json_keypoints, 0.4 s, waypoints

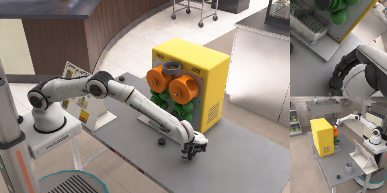R 474 -617 36, -1 1 -100, 100 8 -1, 33, tips 21 36 176, 34 91 178, 9 90 178, -14 57 87, -30 57 78. Base. Camera -469 -1208 1135, 60 57 -56, 69 -73 -1
{"arm": {"points": [474.5, -618.5, 155.6, 447.2, -619.5, 35.7, 500.3, -615.2, 35.4], "thumb": [21.2, 35.8, 176.2], "index": [33.7, 90.6, 177.8], "middle": [8.7, 90.2, 177.5], "ring": [-14.1, 56.7, 86.9], "little": [-29.9, 57.1, 77.7]}, "base": [0.0, 0.0, 0.000]}

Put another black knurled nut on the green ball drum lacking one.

{"arm": {"points": [455.9, -615.1, 204.3, 438.6, -583.1, 88.4, 476.1, -590.2, 87.2], "thumb": [22.2, 50.9, 173.3], "index": [32.7, 83.2, 175.9], "middle": [8.7, 84.8, 175.6], "ring": [-14.0, 58.1, 81.6], "little": [-30.4, 59.0, 72.6]}}
